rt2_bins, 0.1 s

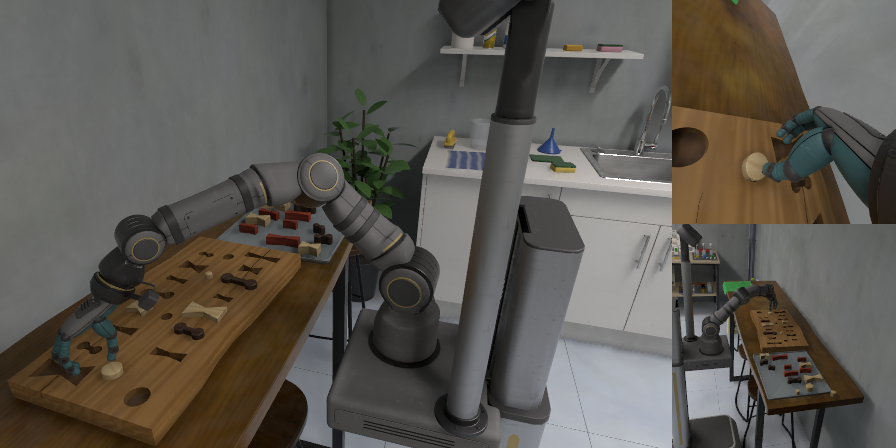R 525 322 69, 0 0 -100, 70 71 0, 39, tips 12 14 105, 20 65 105, 6 65 105. Base. Camera 1 746 580, 24 -87 -43, -96 -27 1

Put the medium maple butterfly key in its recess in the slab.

0 128 112 129 128 128 113 184 128 126 128 128 128 128 128 128 128 128 128 128
